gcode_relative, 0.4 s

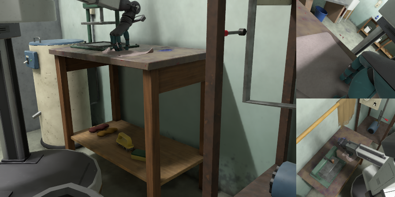R 410 269 816, 0 0 -100, -62 -78 0, 33, tips 15 8 122, 21 55 121, 4 57 123, -13 56 119, -27 57 107. Camera 605 -1204 978, -4 96 -28, 100 4 -3

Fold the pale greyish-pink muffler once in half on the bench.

G91 G1 X-0.5 Y-0.6 Z31.9 A2.8 B-2.3 C1.5 S51.4
M100 (thumb) -0.1 9.9 -0.9
M100 (index) -1.6 29.3 0.1
M100 (middle) -0.2 27.7 -1.2
M100 (ring) -0.1 24.8 0.2
M100 (little) 1.0 20.7 -0.2
